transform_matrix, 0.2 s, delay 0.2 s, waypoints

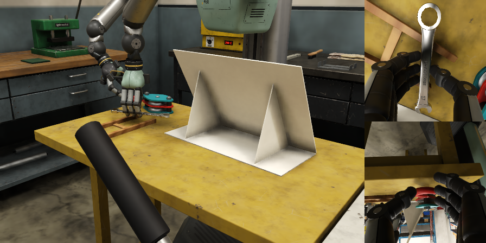R 406 -245 900, -30 61 -73, -90 -44 0, 28, tips 0 -23 144, 23 22 146, 0 22 146, -23 22 146. L 459 13 902, 1 1 -100, -67 -75 -2, 13, tips 0 16 145, 23 -15 146, 0 -15 146, -23 -15 147. Base. Camera 864 1139 1263, -44 -84 -32, -89 46 0
right matrix: 0.320 -0.898 -0.301 0.406 -0.660 -0.439 0.609 -0.245 -0.679 0.004 -0.734 0.900; gripper: 0.028; thumb: 0.000 -0.023 0.144; index: 0.023 0.022 0.146; middle: 0.000 0.022 0.146; ring: -0.023 0.022 0.146
left matrix: 0.747 -0.665 0.013 0.459 -0.665 -0.746 0.013 0.013 0.001 -0.019 -1.000 0.902; gripper: 0.013; thumb: 0.000 0.016 0.145; index: 0.023 -0.015 0.146; middle: 0.000 -0.015 0.146; ring: -0.023 -0.015 0.147
base: 0.000 0.000 0.000

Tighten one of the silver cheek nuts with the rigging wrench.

right matrix: 0.324 -0.899 -0.297 0.406 -0.656 -0.439 0.614 -0.245 -0.682 -0.004 -0.731 0.900; thumb: 0.000 -0.024 0.145; middle: 0.000 0.023 0.146
left matrix: 0.944 -0.330 0.000 0.456 -0.330 -0.944 0.020 0.012 -0.006 -0.019 -1.000 0.928; gripper: 0.000; thumb: 0.000 0.004 0.140; index: 0.023 -0.008 0.144; middle: 0.000 -0.009 0.144; ring: -0.023 -0.007 0.144
